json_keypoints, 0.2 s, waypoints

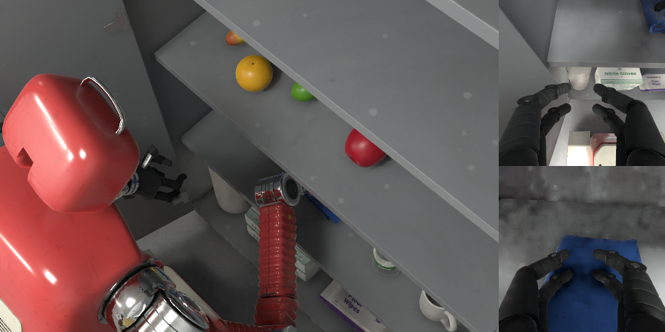R 663 -56 447, 77 11 -63, 14 -99 0, 34, tips 19 -25 147, 18 25 147, -18 26 147, -18 -23 146. L 386 182 450, 64 0 -77, -1 -100 -1, 34, tips 18 25 147, 18 -25 147, -18 -25 146, -18 26 147. Camera 30 -637 2071, 27 38 -88, 72 -69 -8
{"right": {"points": [570.7, -69.0, 523.5, 658.8, -29.4, 447.4, 666.3, -82.7, 447.4], "thumb": [18.7, -25.2, 146.6], "index": [18.4, 24.7, 146.6], "middle": [-18.4, 25.7, 146.6], "ring": [-18.4, -23.2, 145.7]}, "left": {"points": [309.2, 181.8, 542.1, 385.8, 155.0, 449.8, 386.2, 208.7, 450.1], "thumb": [18.4, 24.8, 146.8], "index": [18.4, -25.0, 146.7], "middle": [-18.4, -24.9, 146.4], "ring": [-18.4, 25.6, 147.0]}}

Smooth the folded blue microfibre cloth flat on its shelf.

{"right": {"points": [564.9, -37.7, 520.4, 654.2, 0.5, 445.0, 660.9, -52.9, 445.0], "thumb": [18.9, -25.3, 146.5], "index": [18.4, 24.6, 146.5], "middle": [-18.4, 25.0, 146.6], "ring": [-18.4, -25.7, 146.0]}, "left": {"points": [309.2, 182.0, 541.7, 385.8, 154.9, 449.3, 386.1, 208.9, 449.6], "index": [18.4, -25.3, 146.8], "middle": [-18.4, -25.5, 146.7], "ring": [-18.4, 25.9, 146.9]}}
